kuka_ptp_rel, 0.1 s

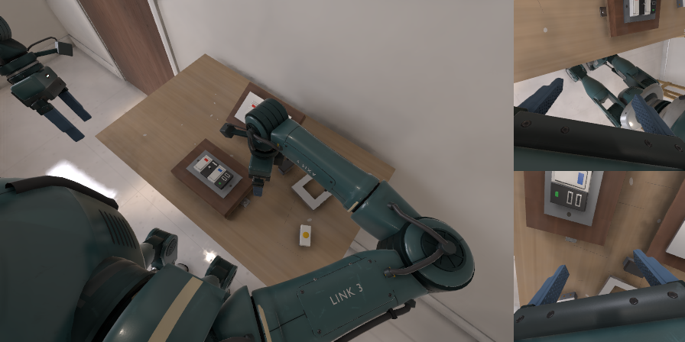R joints 87 50 -92 119 -94 87 -35, 393 -183 97, 0 0 -100, 97 23 0, 104. L joints 84 84 -76 131 -59 82 -170, 290 229 189, -14 -48 -87, -57 -68 47, 110. Torso joints 396. Base. Camera 139 -267 647, 41 16 -90, 40 -92 2

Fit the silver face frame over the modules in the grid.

R: PTP_REL {A1 0.35, A2 1.47, A3 -0.40, A4 -1.32, A5 0.31, A6 -0.35, A7 -6.57}
L: PTP_REL {A1 0.09, A2 -0.04, A3 0.07, A4 -0.03, A5 0.09, A6 0.10, A7 0.08}
